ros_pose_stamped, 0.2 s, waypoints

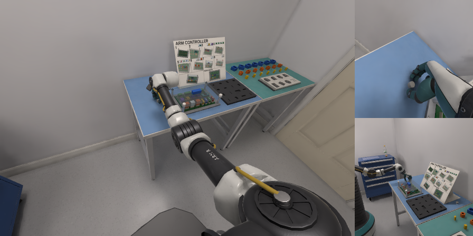R 715 -380 18, 0 0 -100, 100 -5 0, 31, tips 15 24 124, 24 70 126, 6 70 125, -10 40 66, -22 39 59. Base. Head -36 40. Camera 136 -54 574, 51 -45 -73, -58 -81 9
pose: {position: {x: 0.7147, y: -0.3801, z: 0.0183}, orientation: {x: 0.723, y: 0.691, z: 0.000, w: 0.002}}
gripper: {position: 0.0309}
thumb: {thumb_x: 0.0154, thumb_y: 0.0241, thumb_z: 0.1239}
index: {index_x: 0.0240, index_y: 0.0699, index_z: 0.1255}
middle: {middle_x: 0.0060, middle_y: 0.0702, middle_z: 0.1252}
ring: {ring_x: -0.0103, ring_y: 0.0399, ring_z: 0.0660}
little: {little_x: -0.0215, little_y: 0.0390, little_z: 0.0592}
base: {forward: 0.0000, left: 0.0000, turn_left: 0.000}
head: {pan: -0.627, tilt: 0.697}

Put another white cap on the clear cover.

pose: {position: {x: 0.7147, y: -0.3800, z: 0.0187}, orientation: {x: 0.723, y: 0.691, z: 0.000, w: 0.002}}
gripper: {position: 0.0224}
thumb: {thumb_x: 0.0154, thumb_y: 0.0281, thumb_z: 0.1239}
index: {index_x: 0.0240, index_y: 0.0639, index_z: 0.1256}
middle: {middle_x: 0.0060, middle_y: 0.0652, middle_z: 0.1252}
ring: {ring_x: -0.0103, ring_y: 0.0398, ring_z: 0.0660}
little: {little_x: -0.0213, little_y: 0.0390, little_z: 0.0593}
